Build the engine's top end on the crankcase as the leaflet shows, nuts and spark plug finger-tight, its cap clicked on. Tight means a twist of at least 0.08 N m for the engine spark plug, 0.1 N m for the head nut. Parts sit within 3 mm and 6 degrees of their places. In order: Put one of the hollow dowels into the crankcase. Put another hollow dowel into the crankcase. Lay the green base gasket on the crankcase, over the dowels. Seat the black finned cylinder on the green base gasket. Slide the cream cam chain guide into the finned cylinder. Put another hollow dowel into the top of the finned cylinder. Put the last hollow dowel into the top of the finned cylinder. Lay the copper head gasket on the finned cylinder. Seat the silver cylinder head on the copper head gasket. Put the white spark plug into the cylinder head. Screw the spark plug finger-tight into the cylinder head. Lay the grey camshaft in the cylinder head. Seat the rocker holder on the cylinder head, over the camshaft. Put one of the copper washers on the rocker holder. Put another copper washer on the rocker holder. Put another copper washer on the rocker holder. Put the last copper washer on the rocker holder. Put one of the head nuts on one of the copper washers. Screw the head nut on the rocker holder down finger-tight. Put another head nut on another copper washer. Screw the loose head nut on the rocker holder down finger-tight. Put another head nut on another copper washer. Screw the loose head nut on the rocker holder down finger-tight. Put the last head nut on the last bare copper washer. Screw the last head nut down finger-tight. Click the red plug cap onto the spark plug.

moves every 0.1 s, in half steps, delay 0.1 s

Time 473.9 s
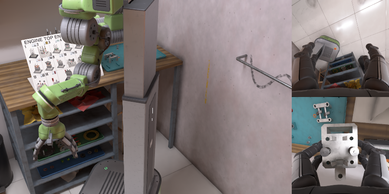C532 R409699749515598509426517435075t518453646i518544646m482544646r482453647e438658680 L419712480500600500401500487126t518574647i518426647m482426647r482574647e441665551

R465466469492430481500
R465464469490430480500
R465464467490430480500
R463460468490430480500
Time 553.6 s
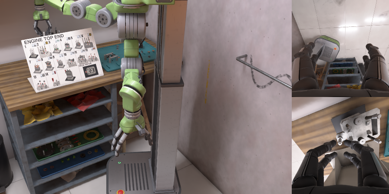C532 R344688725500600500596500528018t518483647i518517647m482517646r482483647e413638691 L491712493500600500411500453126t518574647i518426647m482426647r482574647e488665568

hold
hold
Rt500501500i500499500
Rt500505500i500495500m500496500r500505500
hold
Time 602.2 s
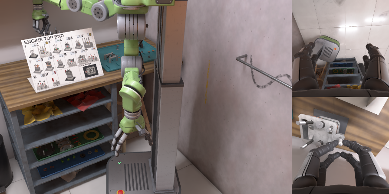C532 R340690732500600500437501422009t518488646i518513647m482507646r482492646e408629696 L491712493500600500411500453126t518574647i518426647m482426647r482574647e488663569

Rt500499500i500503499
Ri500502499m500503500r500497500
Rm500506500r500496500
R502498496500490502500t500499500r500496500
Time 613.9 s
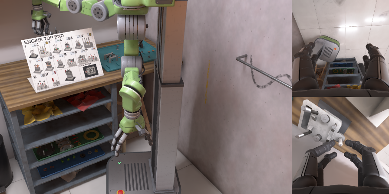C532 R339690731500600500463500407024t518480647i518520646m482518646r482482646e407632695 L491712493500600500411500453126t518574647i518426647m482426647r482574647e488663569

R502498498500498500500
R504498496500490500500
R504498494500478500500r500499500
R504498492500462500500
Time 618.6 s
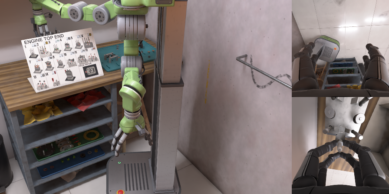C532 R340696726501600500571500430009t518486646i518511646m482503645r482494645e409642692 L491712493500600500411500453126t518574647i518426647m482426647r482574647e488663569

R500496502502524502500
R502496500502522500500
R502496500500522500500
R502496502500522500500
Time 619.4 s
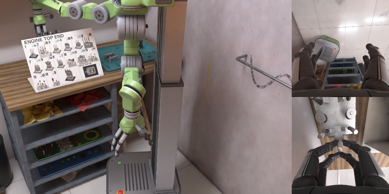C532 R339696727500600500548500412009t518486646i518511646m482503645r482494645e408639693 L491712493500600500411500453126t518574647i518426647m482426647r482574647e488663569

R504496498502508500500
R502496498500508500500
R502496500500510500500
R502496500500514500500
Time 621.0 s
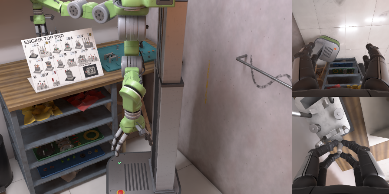C532 R339696728500600500514500401006t520488645i518510646m482503645r482494645e408638694 L491712493500600500411500453126t518574647i518426647m482426647r482574647e488663569

Ri498460471
Ri498460471
Ri498460471
R502498498500500500500i498460471
Ri498460471
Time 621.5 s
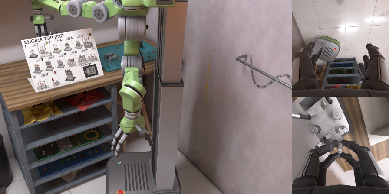C532 R339696728502600500511500401006t519488645i518510646m482503645r482494645e407637694 L491712493500600500411500453126t518574647i518426647m482426647r482574647e488663569

Ri498460471
R500498498i498460471
R504498498500500500500i498460471
Ri498460471
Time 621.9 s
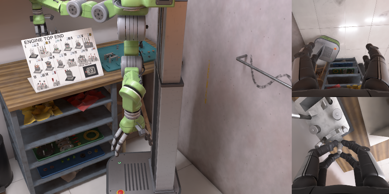C532 R340696728502600500512500401005t519488645i518509646m482503645r482494645e407637694 L491712493500600500411500453126t518574647i518426647m482426647r482574647e488663569

Ri498461471
Ri498461471
Rt500523488i498464475m500467476r500534477
Rt500511495i499482491m500483491r500517491
Rt500499500i500500501m500499500r500500501
Ri500501500m500501500r500499500
R502498500t500499500i500501500m500501500r500499500
Rt500499500i500501499m500502499r500499499
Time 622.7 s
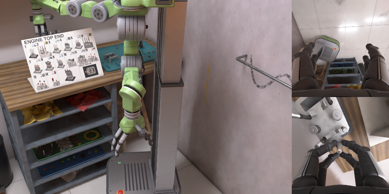C532 R340696728503600500513500401009t519486646i518511647m482505646r482492646e407637694 L491712493500600500412500453126t518574647i518426647m482426647r482574647e488663569

Rt500497499i500503499m500503499r500497499
Rt499491500i500509499m500512500r500490500
Rt499489501i500510500m500512501r500490501
Rt499489501i500507501m500511501
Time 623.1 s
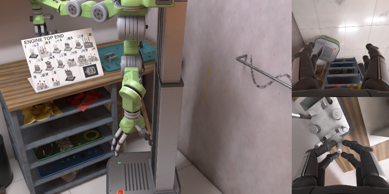C532 R339696728503600500512500401019t519481645i518516646m482512645r482487646e407636694 L491712493500600500411500453126t518574647i518426647m482426647r482574647e488663569

Rt500492501i500502501r500496501
R498492500500502502500t500495501r500498500
R490486499500504506500
R486480497t500499501r500499500
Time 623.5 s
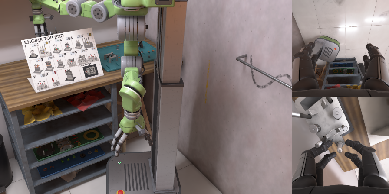C532 R339695729502600500511500401033t518472647i518520647m482520646r482481647e407636694 L491712493500600500411500453126t518574647i518426647m482426647r482574647e488663569

R484476495t500505500
R484474495t500507500
R486478495t500508499
R492486498
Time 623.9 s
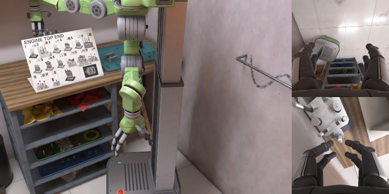C532 R335691728500600500510500401028t518476647i518520647m482520646r482480647e405631695 L491712493500600500411500453126t518574647i518426647m482426647r482574647e488663569

R498490498
Rt500501500
hold
Ri500499500r500501500
R502496502502506504500t500504500i500495500m500496500r500505500
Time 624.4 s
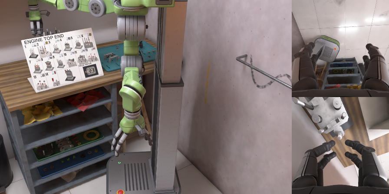C532 R334690728500600500510500401024t518480646i518520647m482520646r482480647e404628695 L491712493500600500411500453126t518574647i518426647m482426647r482574647e488663569

R500492508502514506500
R499488516499522510500t500504500i500495500r500505500
R499482524499532516500t500504500i500496500m500496500
R502480532499542520500t500503499i500494498m500495499r500506498
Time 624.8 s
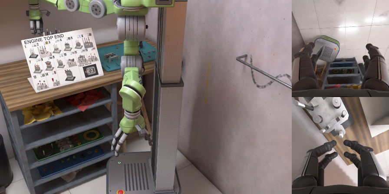C532 R333688730496600501501501400016t518484646i518515647m482517646r482485647e405629696 L491712493500600500411500453126t518574647i518426647m482426647r482574647e488663569

R504476538497552524500t501500500i500499500m500500501r500501500
R514474545493558528500t500501499i500497499m500498499r500503499
R526476549491562530500t500508498i500489496m500489496r500511496
R539480554487564527500t500501501i500501501m500499501r500499501
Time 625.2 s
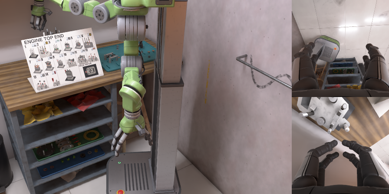C532 R333684738480598502466495406010t519486646i518512646m482514646r482488646e412636698 L491712493500600500411500453126t518574647i518426647m482426647r482574647e488663569

R551488557483566525500t500503499i500495498m500494498r500505498
R565500557479566525500t500496501i500507502m500505502r500494502
R577512558475564523500t500498501e569552515
R589522557473562519500i500505502r500495502e571550514
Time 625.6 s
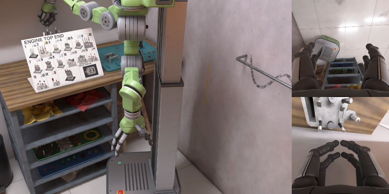C532 R343682751463593505429475434002t518489645i518508645m482509645r482492645e424646702 L491712493500600500412500453126t518574647i518426647m482426647r482574647e488663569

R597528555471562517500e572548510
R602536551469562516500
R604540547467562516500
R604542541465562514500
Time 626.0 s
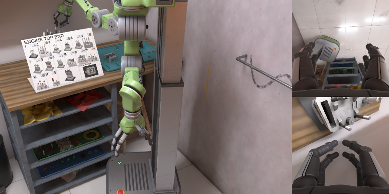C532 R362688763453588506413455480010t518487647i518513647m482513646r482488647e440656703 L491712493500600500411500453126t518574647i518426647m482426647r482574647e488663569

R604546537465562512500
R602544533467562512500
R599542529467562512500
R595540527467562512500
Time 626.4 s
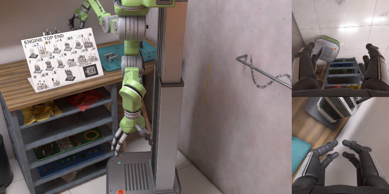C532 R384697771447584507421447532010t518487647i518513647m482513646r482488647e454663701 L491712493500600500411500453126t518574647i518426647m482426647r482574647e488663569

R589538524465562512500
R583534522467562512500
R579532522467564510500
R575526524469564510500
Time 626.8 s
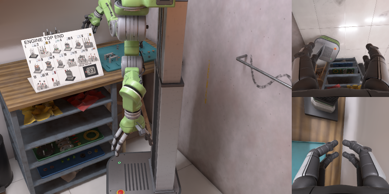C532 R403705777443581512451455574010t518487647i518513647m482513646r482488647e464668698 L492712493500600500411500453126t518574647i518426647m482426647r482574647e488663569

R571524524469564512500
R567522523471564513500
R565520523471564513500
R561514523473562513500
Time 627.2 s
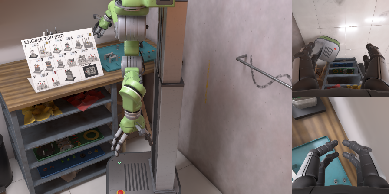C532 R418711783444580520496473596010t518487647i518513647m482513646r482488647e470669695 L492712493500600500411500453126t518574647i518426647m482426647r482574647e488663569

R555510523477558513500
R547510516481550513500
R539508514485542511500
R529504511488532507500
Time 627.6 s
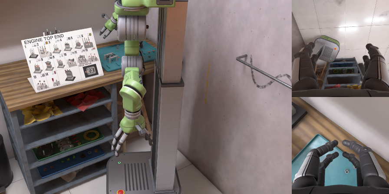C532 R430714788446579529538492592010t518487647i518513647m482513646r482488647e473669693 L492712493500600500411500453126t518574647i518426647m482426647r482574647e488663569

R522502507492522506500
R512500503496512502500
hold
hold
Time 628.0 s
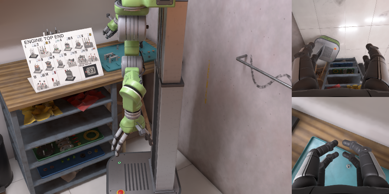C532 R435715790448579533554500584010t518487647i518513647m482513646r482488647e475669692 L492712493500600500411500453126t518574647i518426647m482426647r482574647e488663569

hold
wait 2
R498500498
hold
hold
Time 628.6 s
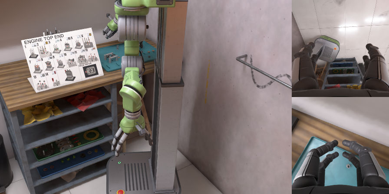C532 R434715790449579533554500584010t518487647i518513647m482513646r482488647e474669692 L492712493500600500411500453126t518574647i518426647m482426647r482574647e488663569

R500498500
B502502495
B506507482
B511512466
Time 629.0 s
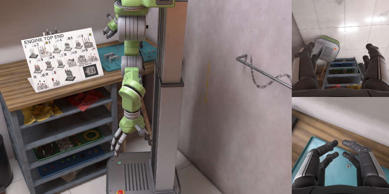C532 R436715790449579534555500584010t518487647i518513647m482513646r482488647e475669692 L490711493500600500411500454126t518574647i518426647m482426647r482574647e487663569

B516518451
B520522440
B523524433
B525525429
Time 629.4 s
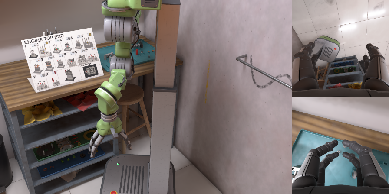C532 R457715790455579541567500574010t518487647i518513647m482513646r482488647e480669688 L466712488500600500405500468126t518574647i518426647m482426647r482574647e476663563

B524525430
B522523435
B518519445
B514515458
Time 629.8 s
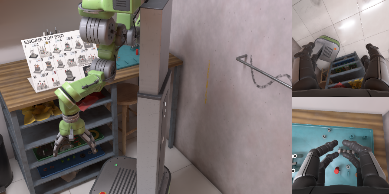C532 R483715784464579549580499560010t518487647i518513647m482513646r482488647e486669680 L432712487500600500401500488126t518574647i518426647m482426647r482574647e458663559

B509509473
hold
hold
hold
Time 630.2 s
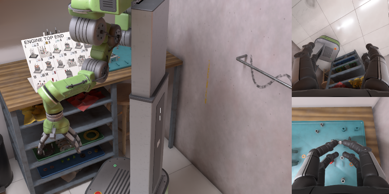C532 R492715782467579552584499554010t518487647i518513647m482513646r482488647e488669677 L421712488500600500400500494126t518574647i518426647m482426647r482574647e449663559

R502500499
hold
hold
hold
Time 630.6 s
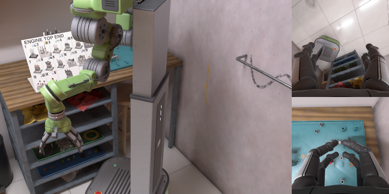C532 R492715782467579552584500554010t518487647i518513647m482513646r482488647e488669677 L422711488500600500400500494126t518574647i518426647m482426647r482574647e450663559

hold
hold
R501500502e501488502
R502500510e502486510
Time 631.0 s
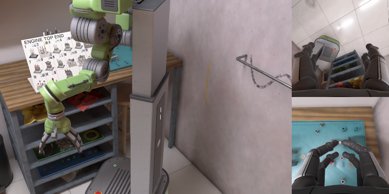C532 R492715782467579552584500554010t518487647i518513647m482513646r482488647e488669677 L422712488500600500400500494126t518574647i518426647m482426647r482574647e449663559

R501500523e505492524 Le500496500
R502506538
R503508552
R504508559500500500500
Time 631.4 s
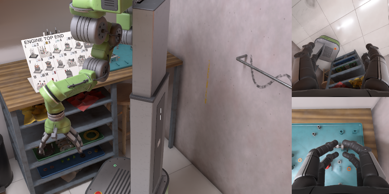C532 R492716788467579551584500555010t518487647i518513647m482513646r482488647e489667681 L422712488500600500400500494126t518574647i518426647m482426647r482574647e450662559

R502506555
R502508538
R500514517
R500516504
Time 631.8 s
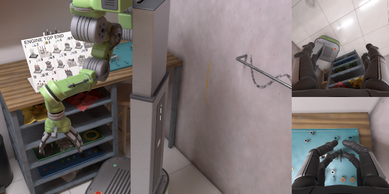C532 R493719799466579551584500555010t518487647i518513647m482513646r482488647e492664692 L422711489500600500400500494126t518574647i518426647m482426647r482574647e450662559

R499512498
R501506497
hold
hold
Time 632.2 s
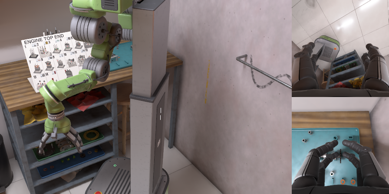C532 R493721799467579551584500555010t518487647i518513647m482513646r482488647e492664693 L422712488500600500400500494126t518574647i518426647m482426647r482574647e449662559

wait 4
R499498498
hold
hold
R500506496500502500500
R500514496500504500500
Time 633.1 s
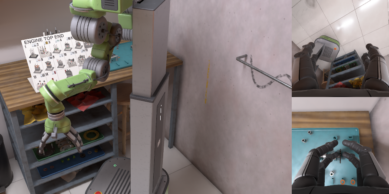C532 R493721799467579551584500554010t518487647i518513647m482513646r482488647e492664693 L422712488500600500400500494126t518574647i518426647m482426647r482574647e450662559

R500518496
R501516497
R501512497
R499506498
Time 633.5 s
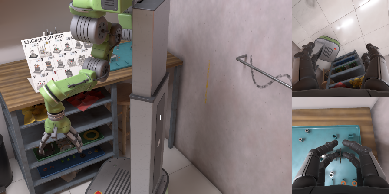C532 R493725799468579552585500553010t518487647i518513647m482513646r482488647e492666693 L422712488500600500400500494126t518574647i518426647m482426647r482574647e450662559

R499502498
hold
Rr500499500
hold
